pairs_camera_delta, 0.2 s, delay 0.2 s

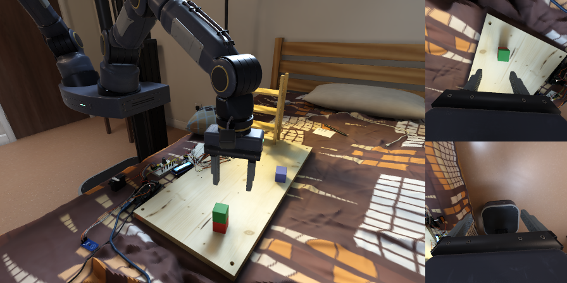R -691 -174 632, 1 89 45, -82 -25 51, 110. L 43 87 483, 1 89 45, -95 -12 28, 62. Camera 425, -1 -89 -45

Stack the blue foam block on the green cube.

R: position x=+0 y=+0 z=+0 rotation rx=-0.1 ry=+0.0 rz=+0.0 | L: position x=+65 y=-34 z=+53 rotation rx=+0.1 ry=-0.3 rz=+0.0
